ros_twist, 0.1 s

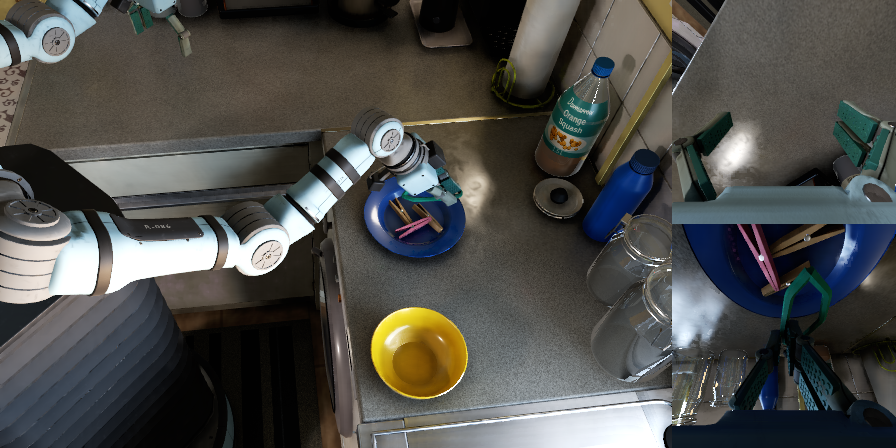R 604 -453 88, 46 -39 -80, 70 72 5, 7. L 552 212 120, 0 0 -100, 0 100 0, 120. Camera -13 -683 891, 45 35 -82, 62 -78 1

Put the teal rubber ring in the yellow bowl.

right_twist: {linear: {x: -0.014, y: -0.004, z: 0.031}, angular: {x: 0.00, y: 0.00, z: 0.00}}
right_gripper: {position: 0.007}
left_twist: {linear: {x: 0.000, y: 0.000, z: 0.000}, angular: {x: 0.00, y: 0.00, z: 0.00}}
left_gripper: {position: 0.120}
